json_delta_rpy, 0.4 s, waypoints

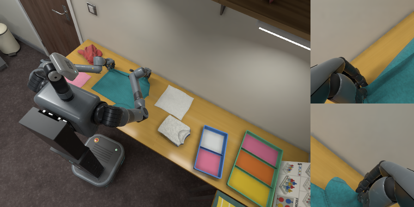R 693 -148 885, 9 -1 -100, 99 -9 9, 0, tips 16 47 120, 24 57 125, 6 57 124, -13 50 121. L 654 169 854, 8 0 -100, -99 9 -8, 0, tips 18 -47 120, 25 -61 125, 6 -59 124, -13 -53 121. Base. Camera -229 -500 2115, 50 11 -86, 40 -91 11

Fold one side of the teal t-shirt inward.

{"right": {"position": {"x": -35.2, "y": 2.4, "z": 21.9}, "rotation": {"roll": -0.6, "pitch": -5.4, "yaw": 0.0}, "thumb": {"thumb_x": 5.3, "thumb_y": 24.7, "thumb_z": -14.6}, "index": {"index_x": -1.9, "index_y": -22.6, "index_z": -10.5}, "middle": {"middle_x": 0.0, "middle_y": -9.7, "middle_z": -4.6}, "ring": {"ring_x": -0.1, "ring_y": -0.1, "ring_z": 0.0}}, "left": {"position": {"x": -8.3, "y": 1.7, "z": 8.2}, "rotation": {"roll": -0.6, "pitch": -5.9, "yaw": 0.1}, "thumb": {"thumb_x": 4.0, "thumb_y": -23.9, "thumb_z": -13.4}, "index": {"index_x": -2.0, "index_y": 23.2, "index_z": -10.6}, "middle": {"middle_x": 0.0, "middle_y": 10.3, "middle_z": -5.1}, "ring": {"ring_x": -0.2, "ring_y": -0.8, "ring_z": 0.0}}, "base": {"forward": 0.4, "left": 0.0, "turn_left": 0.0}}
